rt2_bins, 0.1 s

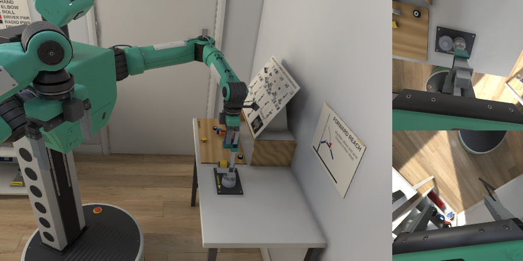R 401 -360 523, 1 -1 -100, 0 100 -1, 110. L 584 258 235, 0 0 -100, 44 -90 0, 13. Base. Camera 822 -742 903, -30 79 -53, 92 39 6

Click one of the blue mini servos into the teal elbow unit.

0 128 128 128 128 128 128 0 128 128 128 128 128 128 255 128 128 128
